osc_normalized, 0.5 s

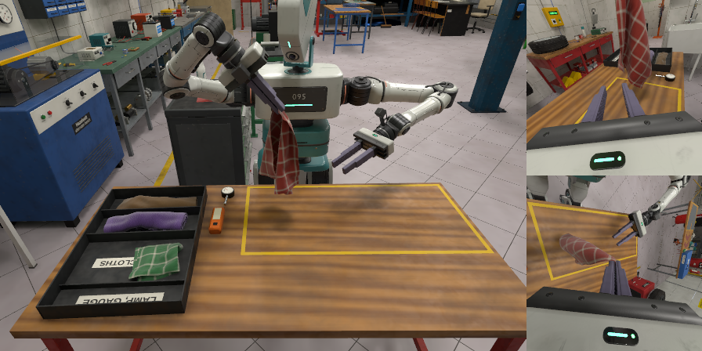R 460 -82 1225, -5 64 -77, 20 76 62, 2. L 418 115 1013, 51 -80 -31, -85 -53 0, 37. Base. Camera 1299 -106 1535, -85 -2 -53, -1 100 -2

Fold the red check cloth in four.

[-0.008, -0.002, -0.005, 0.001, 0.000, 0.320, 1.00, 0.000, 0.000, 0.000, 0.000, 0.000, 0.000, 0.42, 0.000, 0.000, 0.000]
